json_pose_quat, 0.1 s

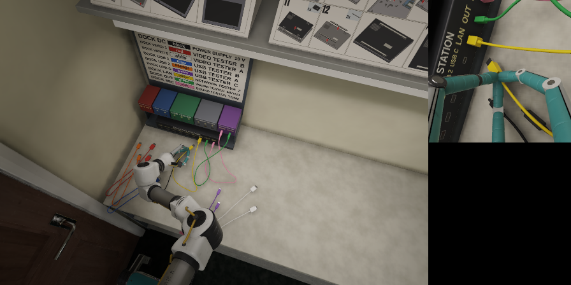R 744 -21 29, 75 -23 -62, -59 18 -79, 0, tips 0 -8 199, 5 1 201, -5 0 200. Base. Camera 300 -313 1097, 44 15 -88, 34 -94 1
{"arm": {"position": [0.744, -0.021, 0.029], "rotation": [0.260, -0.536, 0.722, -0.353], "gripper": 0.000, "thumb": [0.000, -0.008, 0.199], "index": [0.005, 0.001, 0.201], "middle": [-0.005, 0.000, 0.200]}, "base": [0.000, 0.000, 0.000]}

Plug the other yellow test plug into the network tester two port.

{"arm": {"position": [0.745, -0.022, 0.032], "rotation": [0.259, -0.535, 0.722, -0.354], "thumb": [0.000, -0.005, 0.198], "index": [-0.004, -0.003, 0.197], "middle": [0.004, -0.002, 0.196]}}
